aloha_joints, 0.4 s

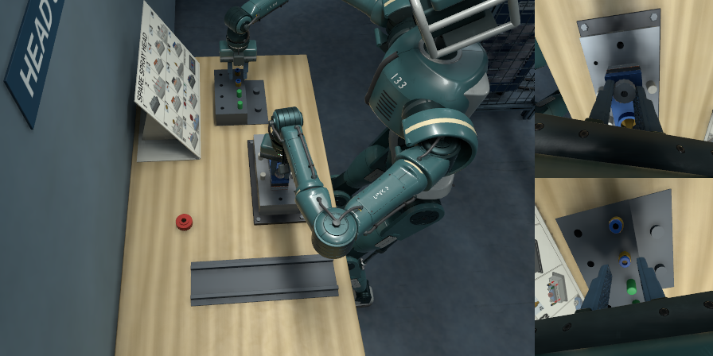R joints 89 45 -96 88 -91 83 -54, 516 -249 103, 0 0 -100, -99 -11 0, 35. L joints 84 44 -86 120 86 -92 -29, 379 144 131, 0 0 -100, 97 -25 0, 27. Torso joints 441. Base. Camera 452 876 1179, -3 -56 -83, -100 -2 5
[1.462, 0.770, -1.503, 2.094, 1.498, -1.601, -0.503, 0.24, 1.548, 0.790, -1.678, 1.531, -1.583, 1.444, -0.938, 0.32, 0.441, 0.000, 0.000, 0.000]

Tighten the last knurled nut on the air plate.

[1.490, 0.779, -1.529, 2.094, 1.515, -1.585, -1.498, 0.00, 1.551, 0.789, -1.676, 1.530, -1.581, 1.448, -0.938, 0.32, 0.439, 0.000, 0.000, 0.000]
